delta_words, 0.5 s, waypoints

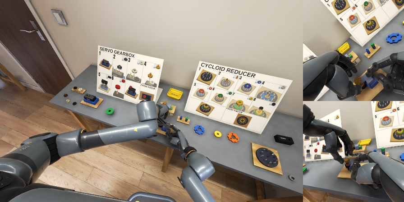R 69 633 287, -76 57 31, 35 -3 93, 0, tips 35 77 94, 30 110 120, 6 40 65, -13 38 59. L 51 597 368, 1 100 -1, -50 -1 -87, 31, tips 17 -23 123, 26 -71 124, 6 -70 124, -13 -41 67. Base. Camera 671, 0 77 64, 100 0 0

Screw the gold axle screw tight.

R down 7 near 1 tipnear 2t500500500i499494502m500500500r500500500 L right 2 down 6 tipaway 1 ccw 37 close 1t500500500i500501500m500500500r500500500 B500500500
